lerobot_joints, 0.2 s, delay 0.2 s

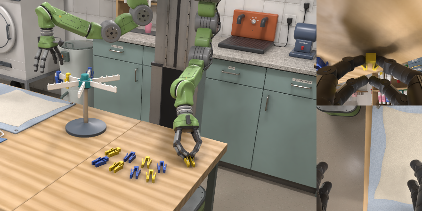R joints 46 -22 71 64 118 150 68, 346 -473 165, 0 0 -100, 100 7 0, 126, tips 18 -74 147, 18 74 147, -18 74 147, -18 -74 147. L joints 10 -23 46 63 -7 -59 -39, 547 360 30, 53 40 -74, -60 80 0, 14, tips 19 17 146, 18 -13 146, -18 -9 144, -18 7 144. Torso joints 840. Base. Camera 1740 827 741, -83 -42 -38, -47 88 5
{"right_j1.pos": 46.2, "right_j2.pos": -22.1, "right_j3.pos": 71.4, "right_j4.pos": 64.2, "right_j5.pos": 118.0, "right_j6.pos": 150.4, "right_j7.pos": 67.7, "right_grip.pos": 100, "right_thumb_x.pos": 18.4, "right_thumb_y.pos": -73.8, "right_thumb_z.pos": 146.7, "right_index_x.pos": 18.4, "right_index_y.pos": 73.7, "right_index_z.pos": 146.7, "right_middle_x.pos": -18.4, "right_middle_y.pos": 73.7, "right_middle_z.pos": 146.7, "right_ring_x.pos": -18.4, "right_ring_y.pos": -73.7, "right_ring_z.pos": 146.7, "left_j1.pos": 10.4, "left_j2.pos": -23.0, "left_j3.pos": 46.5, "left_j4.pos": 63.2, "left_j5.pos": -7.3, "left_j6.pos": -58.7, "left_j7.pos": -38.8, "left_grip.pos": 11, "left_thumb_x.pos": 18.6, "left_thumb_y.pos": 16.7, "left_thumb_z.pos": 146.4, "left_index_x.pos": 18.4, "left_index_y.pos": -13.1, "left_index_z.pos": 146.4, "left_middle_x.pos": -18.4, "left_middle_y.pos": -8.7, "left_middle_z.pos": 144.2, "left_ring_x.pos": -18.4, "left_ring_y.pos": 6.7, "left_ring_z.pos": 144.3, "t1.pos": 839.7, "forward.pos": 0.0, "left.pos": 0.0, "turn_left.pos": 0.0}

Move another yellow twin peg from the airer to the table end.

{"right_j1.pos": 46.2, "right_j2.pos": -22.1, "right_j3.pos": 71.4, "right_j4.pos": 64.2, "right_j5.pos": 118.0, "right_j6.pos": 150.4, "right_j7.pos": 67.6, "right_grip.pos": 100, "right_thumb_x.pos": 18.4, "right_thumb_y.pos": -73.8, "right_thumb_z.pos": 146.7, "right_index_x.pos": 18.4, "right_index_y.pos": 73.6, "right_index_z.pos": 146.7, "right_middle_x.pos": -18.4, "right_middle_y.pos": 73.6, "right_middle_z.pos": 146.7, "right_ring_x.pos": -18.4, "right_ring_y.pos": -73.6, "right_ring_z.pos": 146.7, "left_j1.pos": 6.5, "left_j2.pos": -28.7, "left_j3.pos": 55.1, "left_j4.pos": 69.6, "left_j5.pos": -1.4, "left_j6.pos": -72.4, "left_j7.pos": -35.5, "left_grip.pos": 23, "left_thumb_x.pos": 18.6, "left_thumb_y.pos": 25.3, "left_thumb_z.pos": 146.5, "left_index_x.pos": 18.4, "left_index_y.pos": -23.6, "left_index_z.pos": 146.5, "left_middle_x.pos": -18.4, "left_middle_y.pos": -20.2, "left_middle_z.pos": 145.7, "left_ring_x.pos": -18.4, "left_ring_y.pos": 20.0, "left_ring_z.pos": 145.8, "t1.pos": 839.8, "forward.pos": -0.1, "left.pos": -0.2, "turn_left.pos": 0.0}
